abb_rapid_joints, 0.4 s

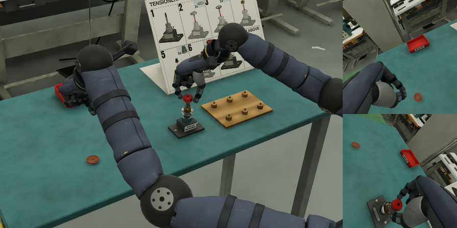R joints 80 4 -47 59 46 -83 15, 701 -1 113, 0 0 -100, 91 42 0, 17, tips 15 24 125, 16 69 126, 7 44 71, -9 41 64, -21 41 57. L joints 89 31 -49 52 61 -82 16, 736 291 183, 1 -18 -98, -100 0 -1, 0, tips 15 -40 124, 17 -51 125, 7 -44 68, -10 -41 61, -22 -40 55. Torso joints 551. Base. Camera -95 804 852, 60 -56 -58, -67 -74 3
T_ROB_R: MoveAbsJ [80.3,4.1,-47.1,59.3,46.0,-83.4,15.5], vmax, fine, tool0;
T_ROB_R: g_MoveTo 17.1;
T_ROB_R: Set_thumb [15.4,24.2,124.9];
T_ROB_R: Set_index [16.1,68.8,126.0];
T_ROB_R: Set_middle [6.9,43.9,71.2];
T_ROB_R: Set_ring [-9.4,40.6,64.3];
T_ROB_R: Set_little [-21.1,40.7,57.4];
T_ROB_L: MoveAbsJ [89.4,30.9,-48.7,51.9,61.3,-82.2,16.3], vmax, fine, tool0;
T_ROB_L: g_MoveTo 0.0;
T_ROB_L: Set_thumb [14.8,-39.8,124.2];
T_ROB_L: Set_index [16.7,-50.8,125.3];
T_ROB_L: Set_middle [6.5,-43.8,68.5];
T_ROB_L: Set_ring [-10.0,-41.1,61.0];
T_ROB_L: Set_little [-21.8,-39.9,55.0];
Set_torso [550.8];
Set_base [0.0,0.0,0.0];

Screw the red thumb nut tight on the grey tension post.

T_ROB_R: g_MoveTo 3.0;
T_ROB_R: Set_thumb [1.0,34.6,124.1];
T_ROB_R: Set_index [30.8,58.1,125.2];
T_ROB_R: Set_middle [6.8,43.8,70.8];
T_ROB_R: Set_ring [-9.5,40.6,64.5];
T_ROB_R: Set_little [-20.9,40.7,57.4];
T_ROB_L: g_MoveTo 0.3;
T_ROB_L: Set_thumb [15.7,-44.2,122.8];
T_ROB_L: Set_index [17.8,-46.5,124.0];
T_ROB_L: Set_middle [6.5,-43.8,68.4];
T_ROB_L: Set_ring [-10.1,-41.2,61.7];
T_ROB_L: Set_little [-21.5,-39.9,54.8];
